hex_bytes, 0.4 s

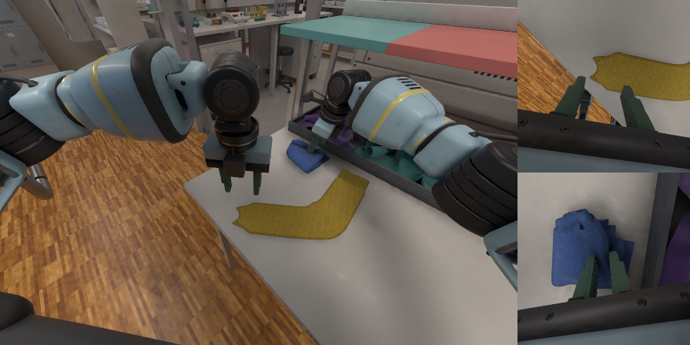R 171 370 472, -17 97 16, 52 -5 86, 17. L -35 305 253, -1 100 0, 99 1 -13, 50. Base. Head 9 46. Camera 1208, 0 72 70, 100 0 0

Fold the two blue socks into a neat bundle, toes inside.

80784F7FB7F07FB7FFC308008008008008008008A9800800800800800
